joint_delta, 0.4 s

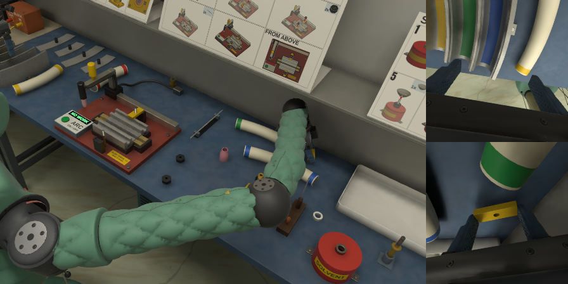R joints 112 48 -121 75 -103 79 -90, 966 -561 32, 23 -45 -86, 89 46 0, 64. L joints -54 86 81 114 99 -116 22, 508 651 166, 0 0 -100, 0 -100 0, 110. Torso joints 472. Camera -112 -808 992, 62 40 -68, 60 -79 8

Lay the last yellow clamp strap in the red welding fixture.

R567529481645403563618494
